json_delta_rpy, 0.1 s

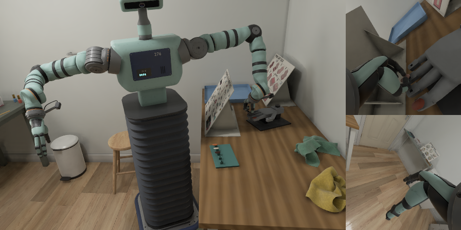R 284 -478 223, 0 0 -100, 100 0 0, 81, tips 13 -10 103, 18 89 104, 3 90 105. L 83 523 73, 0 0 -100, 99 11 0, 0, tips 15 -30 90, 16 -45 91, 6 -37 54. Base. Camera 1165 -184 676, -88 21 -42, 27 96 -8

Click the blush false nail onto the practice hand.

{"left": {"position": {"x": 0.8, "y": 0.4, "z": -1.8}}}
